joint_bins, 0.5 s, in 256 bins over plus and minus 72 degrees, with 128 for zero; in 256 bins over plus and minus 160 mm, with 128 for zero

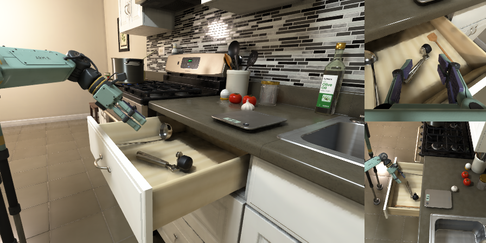R joints -20 102 -83 117 56 -81 -99, 388 583 186, 36 66 -66, 88 -48 0, 60. Torso joints 574. Camera 968 348 363, -79 55 -28, 57 82 4

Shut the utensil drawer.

159 122 139 151 141 150 95 128 128
